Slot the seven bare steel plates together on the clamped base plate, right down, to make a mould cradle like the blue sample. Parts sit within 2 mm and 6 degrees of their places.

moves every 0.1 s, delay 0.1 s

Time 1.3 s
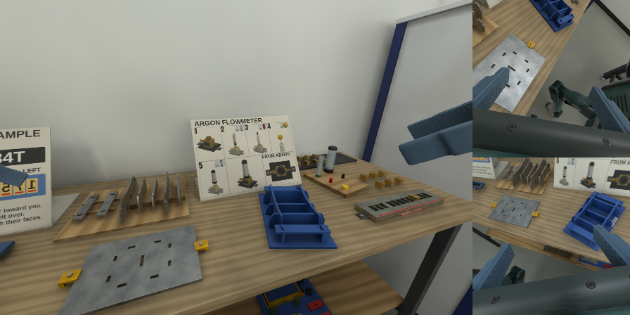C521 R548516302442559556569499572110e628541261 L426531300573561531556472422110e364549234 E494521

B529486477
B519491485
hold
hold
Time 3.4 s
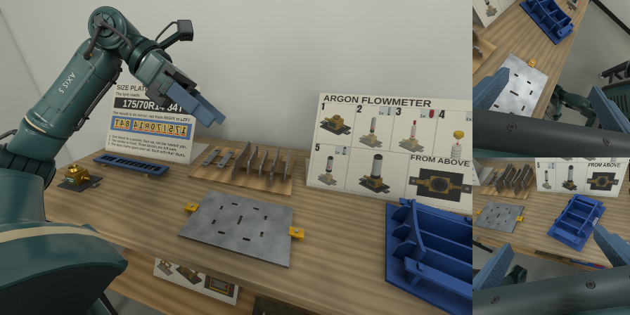C528 R586512252492559580599499511110e621537170 L491527329576561477493472404110e401546318 E534528

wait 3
L501500502499499500500
L505502508497498501500
L512505516494496502500
L519509524491493503500e517502515
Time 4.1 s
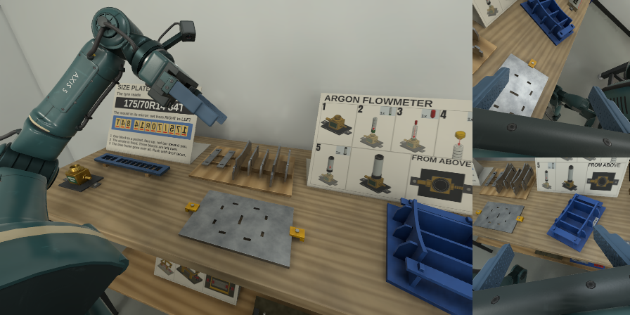C528 R586512252492559580599499511110e621537170 L492527331576561477495470405110e402546320 E534528

L526513530489490505500e521500517
L534517535488488508500e530499521
L541523538487486511500e537497524
Re500500501 L547530538487484514500e543493522
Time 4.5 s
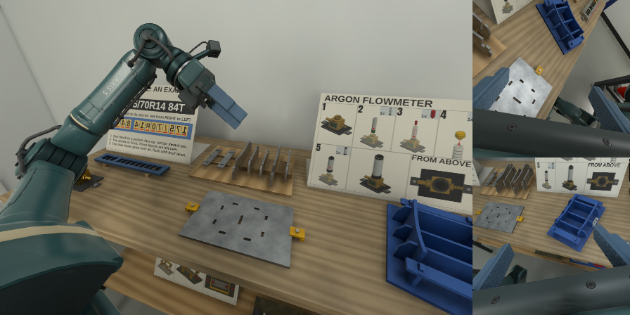C528 R586512252492559580599499511110e621537170 L503533343574563477510456411110e412547328 E534528

L550534537489481517500e547489520
L550536536493479520500e550484517
L547536534497478522500e553481513
L542533533502477522500e553478508
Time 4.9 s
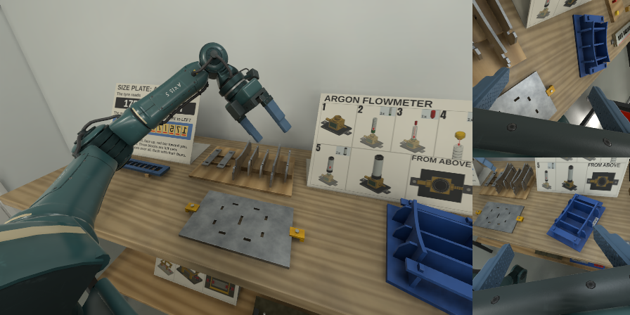C528 R586512252492559580599499511110e621537170 L526550361559579485549450429110e439540338 E534528

L534528533506476521500e550476503
L526519532510476519500e547476499
L519510531513477517500e542476495
L512502528514480514500e536479493
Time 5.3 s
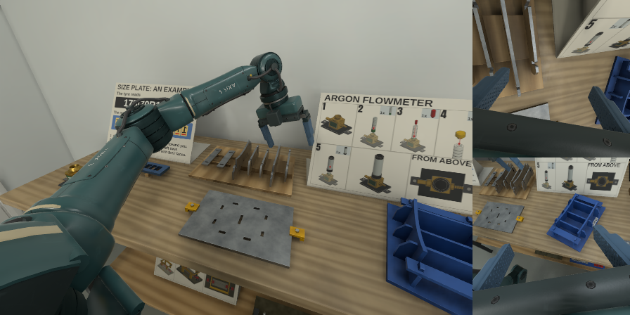C528 R586512252492559580599499511110e621537170 L539560373537593506579472445110e455532338 E534528

L507496525514483511500e528480491
L504494520513486508500
L503493514510491505500
L501496507505495502500
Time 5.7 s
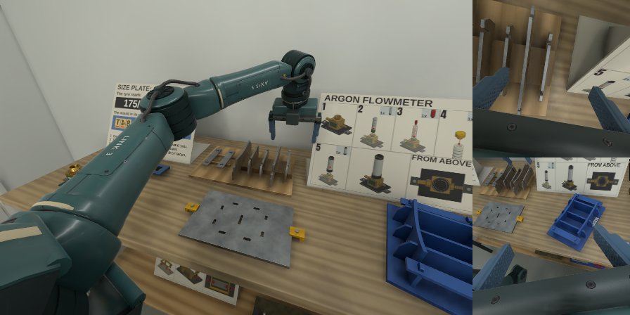C528 R586512252492559580599499511110e621537170 L542559383515594531594497465110e468524335 E534528

L500498503
hold
hold
hold
hold
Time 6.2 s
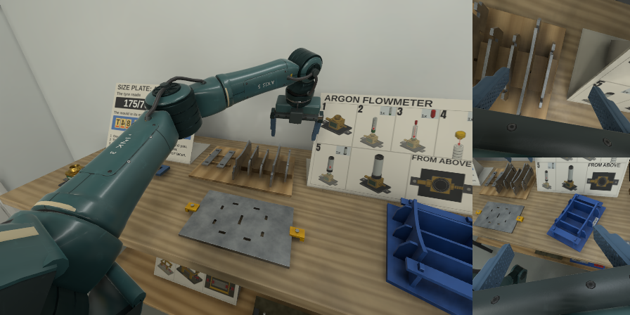C528 R586512252492559580599499511110e621537170 L543558385512593536595500469110e470523334 E534528

hold
L499501499
hold
hold
L500504501500500500460
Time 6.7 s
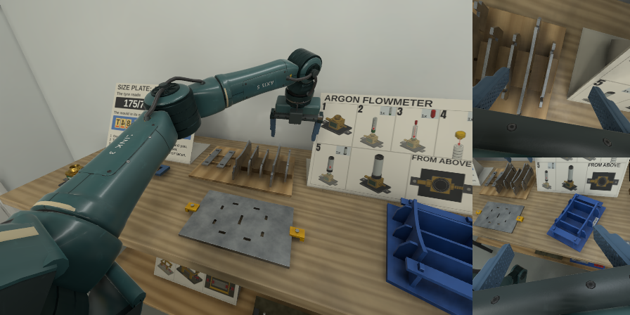C528 R586512252492559580599499511110e621537170 L543558385512593536595500469110e470523334 E534528

L500509502500500500460
L500511502500500500460
L501510502501500500460
L500510502501500500460
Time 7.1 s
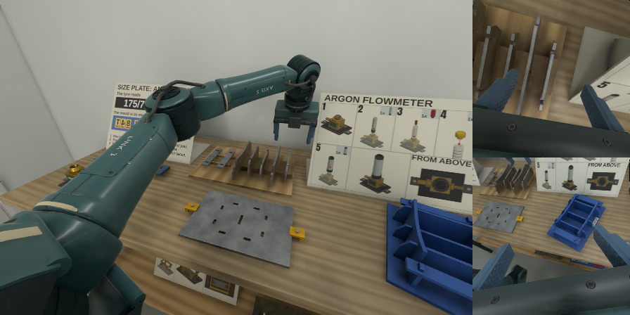C528 R586512252492559580599499511110e621537170 L543562386512592536595500469078e469525335 E534528

L500511502500501500460
L500511502499501500460
L501510501500500500460
L500510501
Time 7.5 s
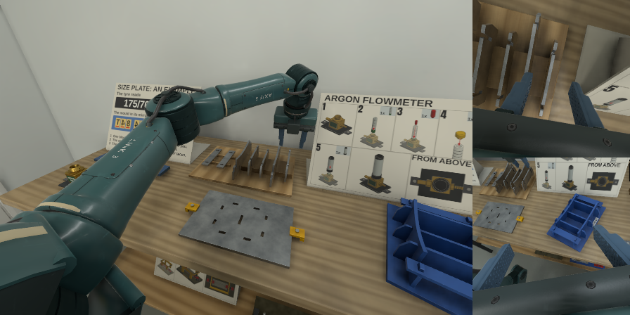C528 R586512252492559580599499511110e621537170 L543567386512592536595500468042e469527336 E534528

L500511502
L500511502
L501510502
L500510502
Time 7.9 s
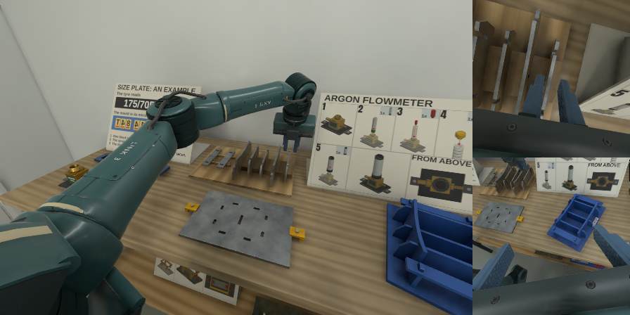C528 R586512252492559580599499511110e621537170 L543571387512592536595500468020e469529336 E534528

L500511502500501500500
L500514501
L500517500
L500518500
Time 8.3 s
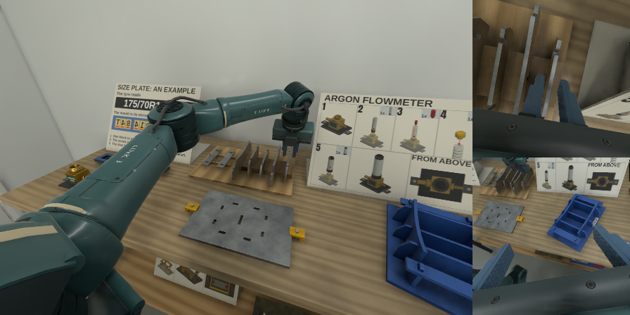C528 R586512252492559580599499511110e621537170 L543577388512592536595500468020e468531337 E534528

L500518500
L500515501
L500511500
hold
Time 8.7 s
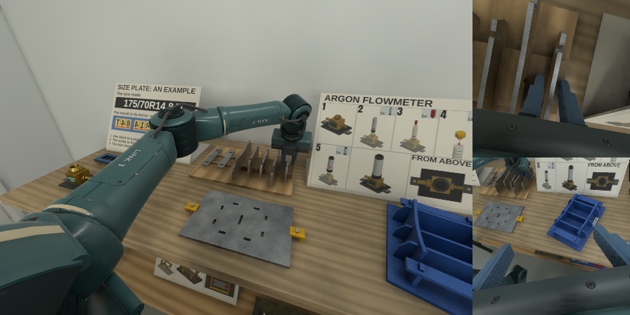C528 R586512252492559580599499511110e621537170 L543584388512592536595500468020e468535337 E534528

L500501500
hold
L500500500
L500500500500500500480
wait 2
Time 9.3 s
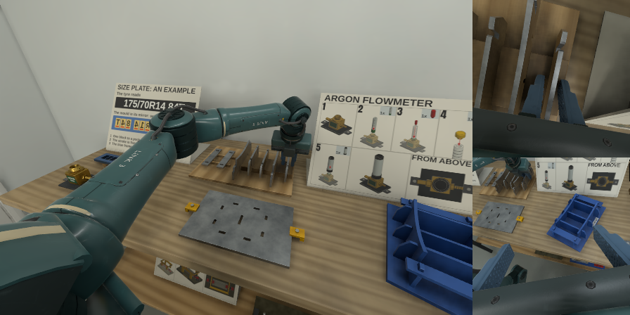C528 R586512252492559580599499511110e621537170 L543585388512592536595500468014e467535337 E534528

hold
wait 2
L500499500
L500493500
L500484499
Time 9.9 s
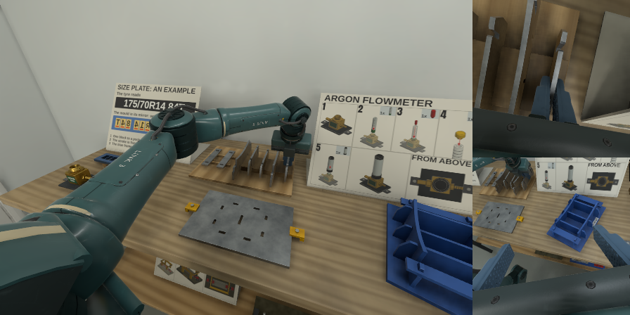C528 R586512252492559580599499511110e621537170 L543585388512592536595500468006e467535337 E534528

L500471498
L498463495
L492464483
L485471470
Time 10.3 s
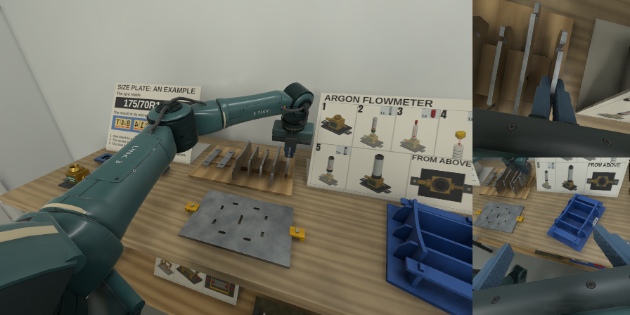C528 R586512252492559580599499511110e621537170 L543574387512592536595500468006e468531336 E534528

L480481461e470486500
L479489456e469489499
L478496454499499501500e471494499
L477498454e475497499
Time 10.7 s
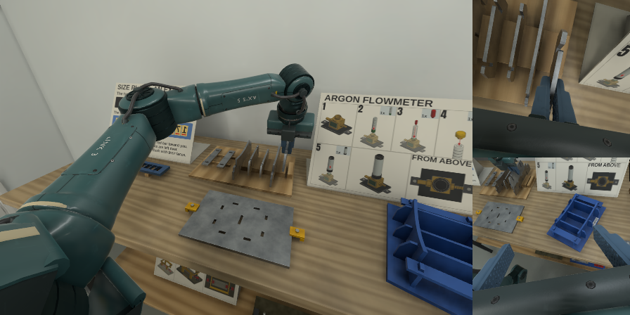C528 R586512252492559580599499511110e621537170 L534565369513592537595500468006e452525336 E534528

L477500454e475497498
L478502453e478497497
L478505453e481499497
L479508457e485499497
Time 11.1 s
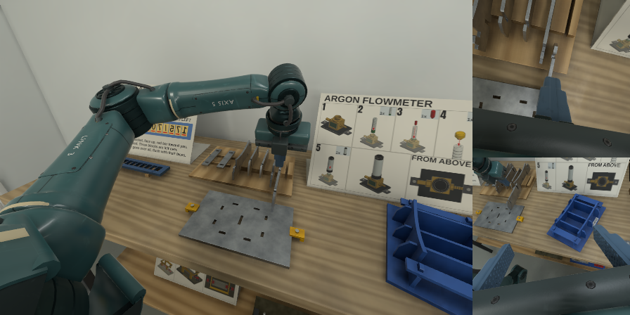C528 R586512252492559580599499511110e621537170 L526564351513592537595500468000e445524336 E534528

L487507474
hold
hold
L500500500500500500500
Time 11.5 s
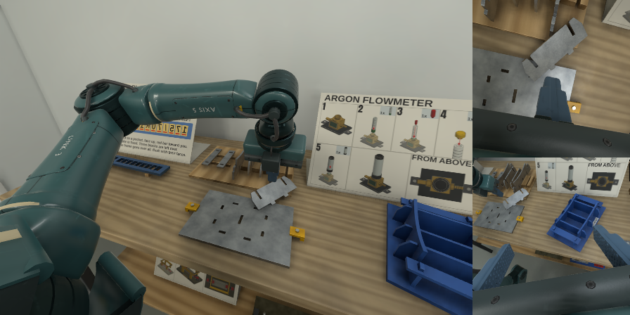C528 R586512252492559580599499511110e621537170 L520566340512592536595500468000e440523335 E534528

hold
L500500502499503501540
L502503508497508503540
L502505512495512504540
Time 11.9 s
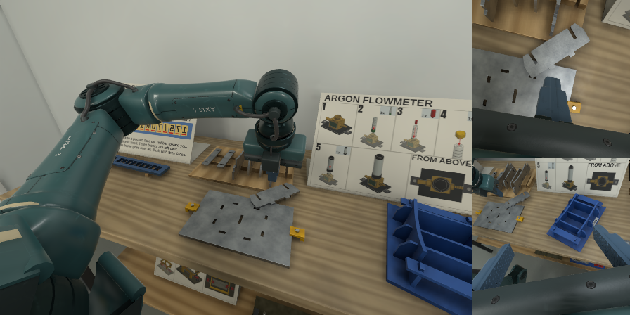C528 R586512252492559580599499511110e621537170 L520566341512593535594501465006e440524335 E534528

L502506513494514505540
L502505512494515505540
L502505511494516505540
L502505510494516505538
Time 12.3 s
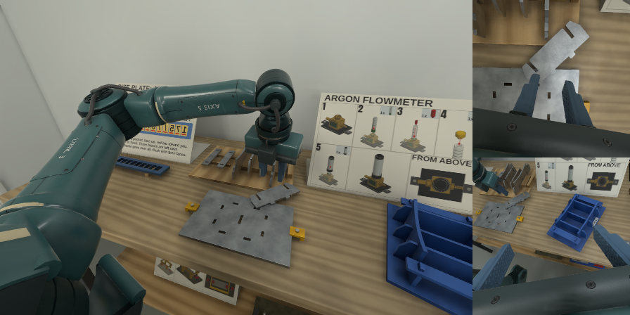C528 R586512252492559580599499511110e621537170 L521568346512596524584503446042e441527336 E534528

L501505509494516506500
L501505507494516506500
L501505506494516505500
L500505505494516505500
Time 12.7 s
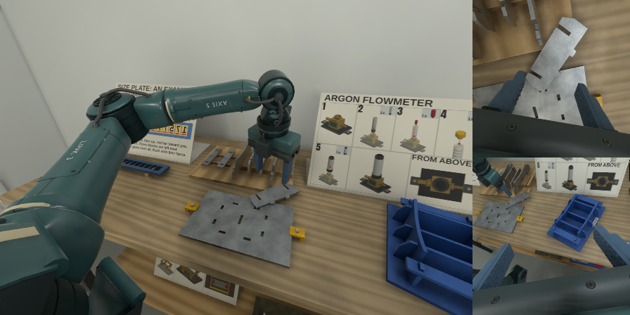C528 R586512252492559580599499511110e621537170 L522570349508599514570504429073e443528336 E534528

L500505503494516505500
L500505502495514505500
L499505502496512505500
L499504501497509504500
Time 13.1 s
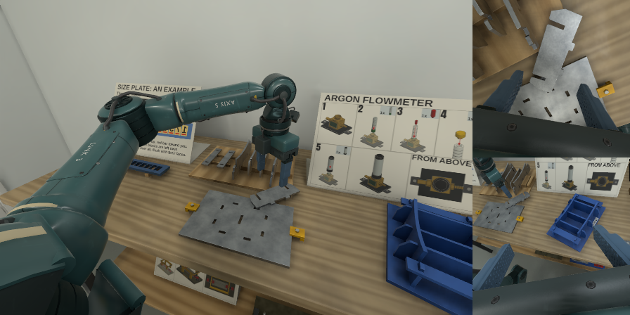C528 R586512252492559580599499511110e621537170 L522573351503600503552501414075e447529337 E534528

L500503500498505502500
L500501500
hold
hold
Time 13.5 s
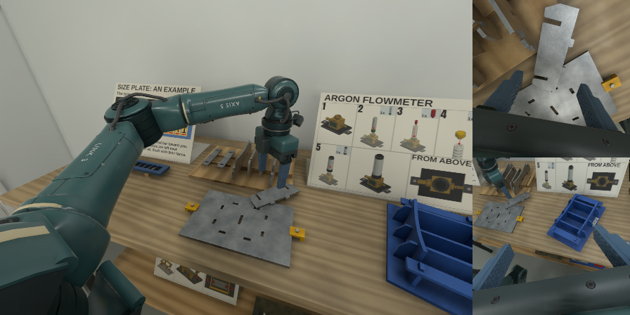C528 R586512252492559580599499511110e621537170 L521574351500600500544500410075e449530338 E534528

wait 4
L500511501
L500523501
L499529501e495508501
L499527500
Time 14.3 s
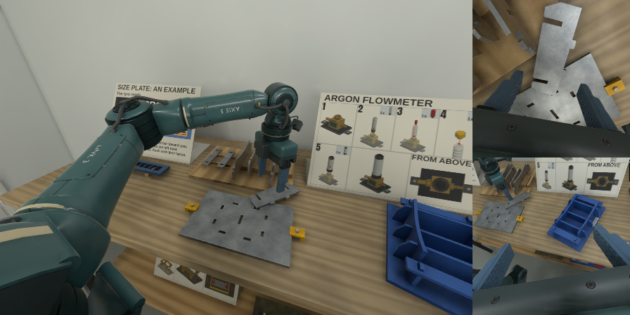C528 R586512252492559580599499511110e621537170 L521580351500600500544500410075e448533338 E534528

L500521500
L500514500
L500506500
hold
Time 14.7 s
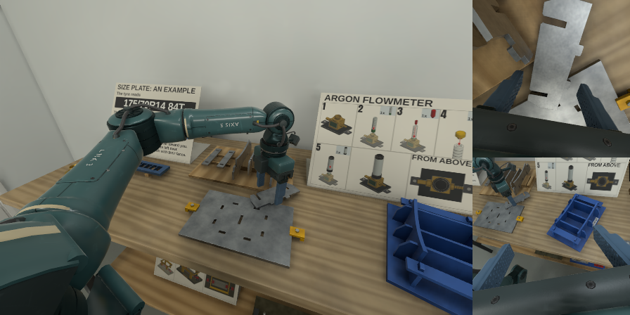C528 R586512252492559580599499511110e621537170 L521588351499600500544500410075e447535338 E534528

hold
L500504500500500499500
L500507499
L499508499
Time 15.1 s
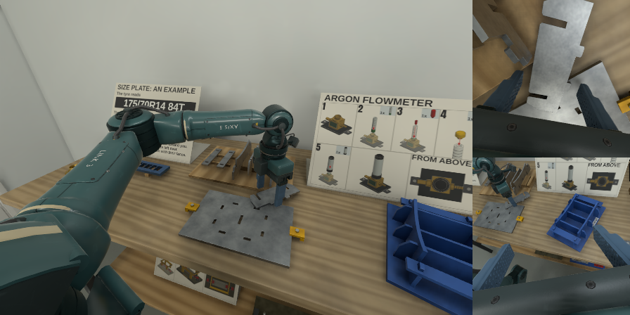C528 R586512252492559580599499511110e621537170 L521590351500600500544500410075e447536338 E534528

L500506500
hold
L500501501
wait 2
L500501500500500500460
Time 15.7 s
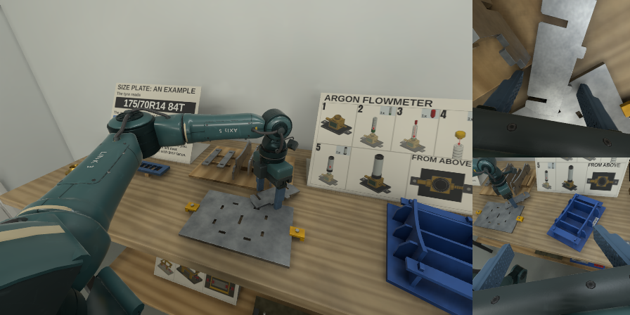C528 R586512252492559580599499511110e621537170 L521591351500600500544500410075e447537339 E534528

L500501500500500500460
L500501500500500500460
L500501499499500500460
L500501499499500500490
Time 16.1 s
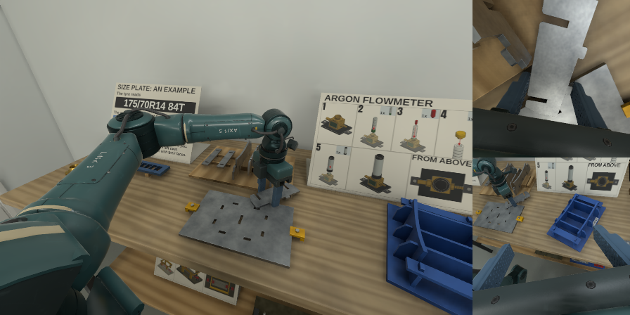C528 R586512252492559580599499511110e621537170 L521591351500600500544500410057e447537339 E534528

L500501499500500500490
L501498499500500500490
L501492498
L501483496
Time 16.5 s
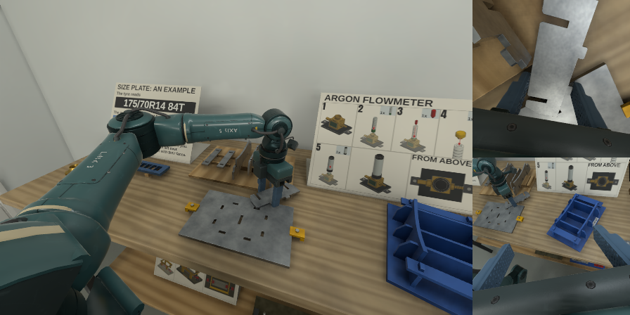C528 R586512252492559580599499511110e621537170 L521591351500600500544500410057e447537338 E534528

L502475496
L502470496
L503470496
L502475496
